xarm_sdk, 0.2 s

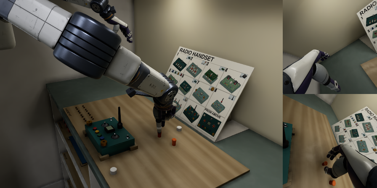R 512 -353 54, 1 0 -100, 71 70 0, 30, tips 15 24 124, 24 70 125, 6 70 125, -10 40 66, -21 39 60. L 664 167 268, 0 0 -100, -100 1 0, 96, tips 15 12 123, 21 -106 124, 4 -106 125, -13 -106 122, -28 -104 102. Base. Camera 21 -934 509, 53 75 -39, 82 -58 0
right.set_servo_cartesian([511.9, -353.4, 54.0, 179.8, 0.3, 134.7])
right.set_gripper_position(269)
right.move_thumb(14.5, 24.1, 124.1)
right.move_index(23.9, 69.5, 125.3)
right.move_middle(5.9, 69.5, 125.4)
right.move_ring(-9.7, 40.2, 66.0)
right.move_little(-21.4, 38.9, 59.5)
left.set_servo_cartesian([664.4, 167.1, 268.4, -179.8, 0.1, -90.5])
left.set_gripper_position(850)
left.move_thumb(15.0, 12.1, 123.1)
left.move_index(21.1, -105.7, 124.2)
left.move_middle(4.0, -106.2, 125.3)
left.move_ring(-12.6, -105.9, 121.6)
left.move_little(-28.2, -104.4, 102.2)
base.move(0.0, 0.0, 0.0)

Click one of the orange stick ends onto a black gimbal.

right.set_servo_cartesian([510.7, -353.8, 37.7, 179.8, 0.3, 134.7])
right.set_gripper_position(181)
right.move_thumb(14.5, 29.0, 124.1)
right.move_index(23.9, 64.6, 125.3)
right.move_middle(5.9, 64.6, 125.4)
right.move_ring(-9.7, 40.2, 66.2)
right.move_little(-21.3, 38.9, 59.5)
left.set_servo_cartesian([664.3, 167.1, 268.4, -179.8, 0.1, -90.5])
left.move_thumb(15.0, 12.0, 123.1)
base.move(0.0, 0.1, 0.0)
